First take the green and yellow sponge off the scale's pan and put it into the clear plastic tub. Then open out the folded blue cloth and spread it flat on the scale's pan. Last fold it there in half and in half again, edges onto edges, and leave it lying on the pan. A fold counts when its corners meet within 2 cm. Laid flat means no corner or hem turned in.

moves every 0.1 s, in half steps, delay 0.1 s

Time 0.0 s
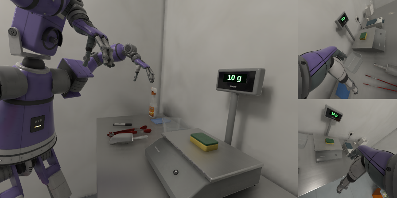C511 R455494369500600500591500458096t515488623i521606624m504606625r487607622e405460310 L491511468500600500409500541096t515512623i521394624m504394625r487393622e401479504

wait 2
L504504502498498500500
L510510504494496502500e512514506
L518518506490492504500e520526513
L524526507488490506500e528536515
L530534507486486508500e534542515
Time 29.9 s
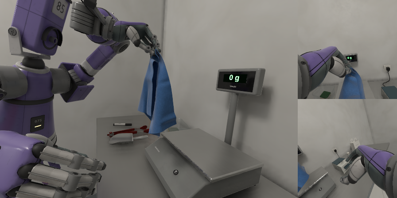C511 R474540300571550550566477429055t515512624i521582625m504582625r488582622e354519268 L503484356567572482431552449000t516458623i522446626m504449624r487452622e460462426

hold
hold
hold
hold
hold
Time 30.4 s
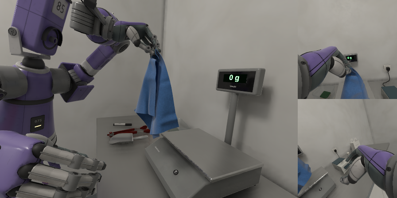C511 R474540300571550550566477429055t515512624i521582625m504582625r488582622e354519268 L503484356567572482431552449000t516458623i522446626m504449624r487452622e460462426

hold
hold
hold
hold
hold
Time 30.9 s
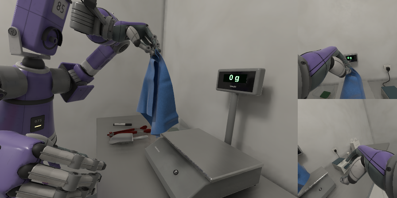C511 R474540300571550550566477429055t515512624i521582625m504582625r488582622e354519268 L503484356567572482431552449000t516458623i522446626m504449624r487452622e460462426

hold
hold
hold
hold
hold
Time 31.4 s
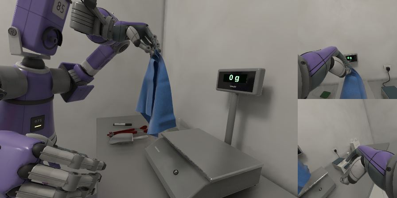C511 R474540300571550550566477429055t515512624i521582625m504582625r488582622e354519268 L503484356567572482431552449000t516458623i522446626m504449624r487452622e460462426

hold
hold
hold
hold
hold
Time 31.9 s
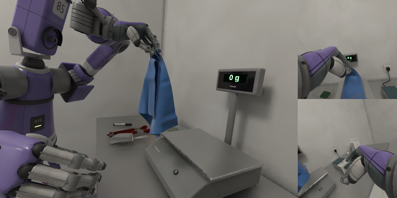C511 R474540300571550550566477429055t515512624i521582625m504582625r488582622e354519268 L503484356567572482431552449000t516458623i522446626m504449624r487452622e460462426

hold
hold
hold
hold
hold
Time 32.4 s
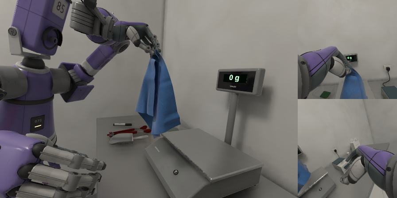C511 R474540300571550550566477429055t515512624i521582625m504582625r488582622e354519268 L503484356567572482431552449000t516458623i522446626m504449624r487452622e460462426

hold
hold
hold
hold
hold
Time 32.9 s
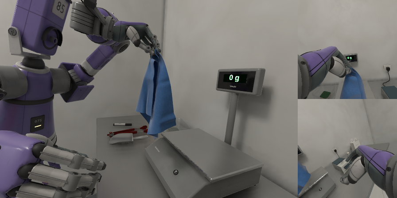C511 R474540300571550550566477429055t515512624i521582625m504582625r488582622e354519268 L503484356567572482431552449000t516458623i522446626m504449624r487452622e460462426

hold
hold
hold
hold
hold
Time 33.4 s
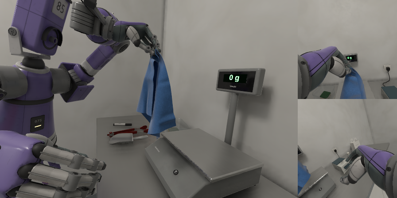C511 R474540300571550550566477429055t515512624i521582625m504582625r488582622e354519268 L503484356567572482431552449000t516458623i522446626m504449624r487452622e460462426

hold
hold
hold
hold
hold
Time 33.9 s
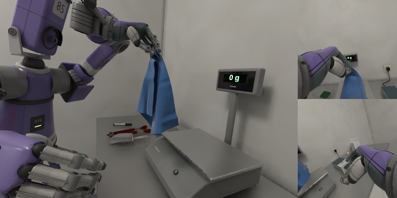C511 R474540300571550550566477429055t515512624i521582625m504582625r488582622e354519268 L503484356567572482431552449000t516458623i522446626m504449624r487452622e460462426

hold
hold
hold
hold
hold
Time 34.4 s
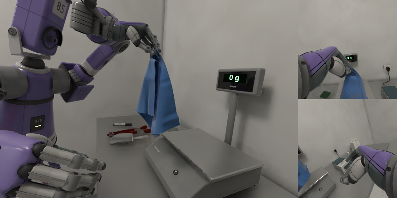C511 R474540300571550550566477429055t515512624i521582625m504582625r488582622e354519268 L503484356567572482431552449000t516458623i522446626m504449624r487452622e460462426

hold
hold
hold
hold
hold
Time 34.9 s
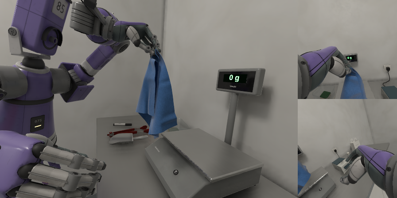C511 R474540300571550550566477429055t515512624i521582625m504582625r488582622e354519268 L503484356567572482431552449000t516458623i522446626m504449624r487452622e460462426

hold
hold
hold
hold
hold
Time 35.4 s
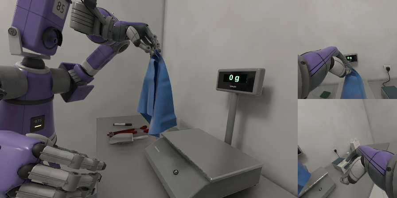C511 R474540300571550550566477429055t515512624i521582625m504582625r488582622e354519268 L503484356567572482431552449000t516458623i522446626m504449624r487452622e460462426

hold
hold
hold
hold
hold
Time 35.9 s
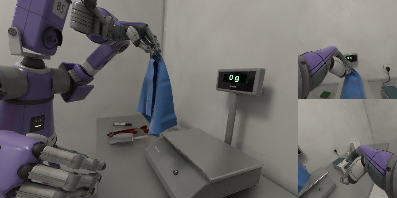C511 R474540300571550550566477429055t515512624i521582625m504582625r488582622e354519268 L503484356567572482431552449000t516458623i522446626m504449624r487452622e460462426

hold
hold
hold
hold
hold
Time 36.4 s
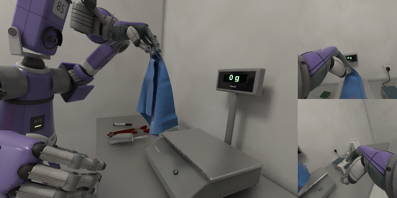C511 R474540300571550550566477429055t515512624i521582625m504582625r488582622e354519268 L503484356567572482431552449000t516458623i522446626m504449624r487452622e460462426

hold
hold
hold
hold
hold
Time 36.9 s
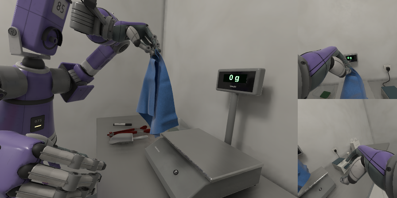C511 R474540300571550550566477429055t515512624i521582625m504582625r488582622e354519268 L503484356567572482431552449000t516458623i522446626m504449624r487452622e460462426

hold
hold
L510498498500490500500
L520496499500480500500
L530496497502472500500
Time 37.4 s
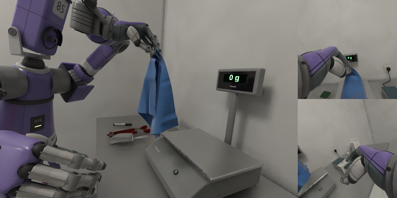C511 R474540300571550550566477429055t515512624i521582625m504582625r488582622e354519268 L503484356568572484433551447000t516458623i522446626m504449624r487452622e459462425

L536496497502468500500
L538496497500466500500
L536496497500468498500e484506440
L538496497500466498500e478508435
L536492495500468498500e476512433
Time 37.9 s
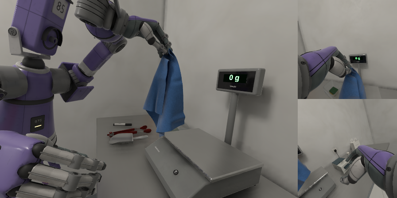C511 R474540300571550550566477429055t515512624i521582625m504582625r488582622e354519268 L513483356569572504450552431000t516458623i522446626m504449624r487452622e458465411

L530494497500474500500e482516442
L522494499500480498500e483514456
L512498500
hold
L500500500500500500500
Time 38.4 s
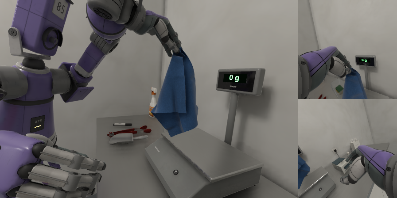C511 R474540300571550550566478429055t515512624i521582625m504582625r488582622e354519268 L519482356567572519466552422000t515458623i522446626m504449624r487452622e453468398

hold
hold
hold
hold
hold
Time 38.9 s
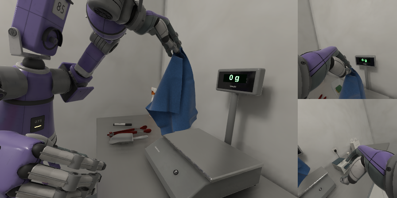C511 R474540300571550550566477429055t515512624i521582625m504582625r488582622e354519268 L519482356567572519466552422000t515458623i522446626m504449624r487452622e453468397

hold
hold
hold
hold
hold
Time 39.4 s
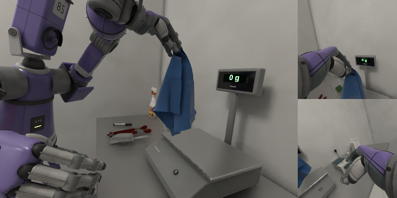C511 R474540300571550550566477429055t515512624i521582625m504582625r488582622e354519268 L519482356567572519466552422000t515458623i522446626m504449624r487452622e453468398

hold
hold
hold
hold
hold
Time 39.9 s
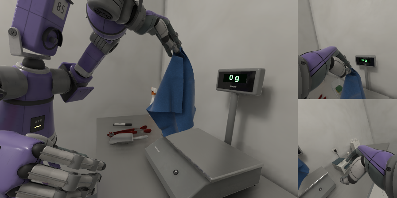C511 R474540300571550550566477429055t515512624i521582625m504582625r488582622e354519268 L519482356567572519466552422000t515458623i522446626m504449624r487452622e453468398

hold
hold
hold
hold
hold
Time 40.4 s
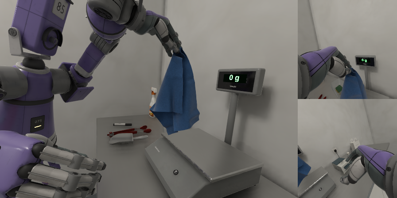C511 R474540300571550550566477429055t515512624i521582625m504582625r488582622e354519268 L519482356567572519466552422000t515458623i522446626m504449624r487452622e453468398

hold
hold
hold
hold
hold
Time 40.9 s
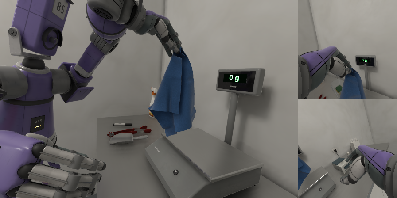C511 R474540300571550550566477429055t515512624i521582625m504582625r488582622e354519268 L519482356567572519466552422000t515458623i522446626m504449624r487452622e453468398

hold
hold
hold
hold
hold
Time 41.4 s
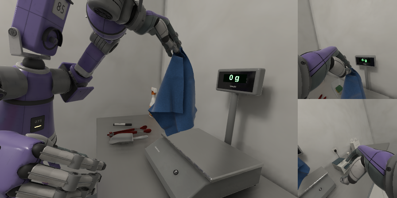C511 R474540300571550550566477429055t515512624i521582625m504582625r488582622e354519268 L519482356567572519466552422000t515458623i522446626m504449624r487452622e453468398

hold
hold
hold
hold
hold
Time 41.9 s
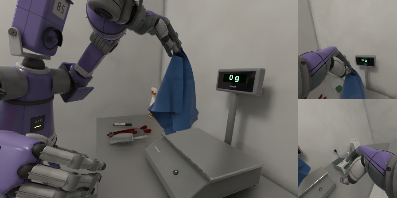C511 R474540300571550550566477429055t515512624i521582625m504582625r488582622e354519268 L519482356567572519466552422000t515458623i522446626m504449624r487452622e453468398

hold
hold
hold
hold
hold
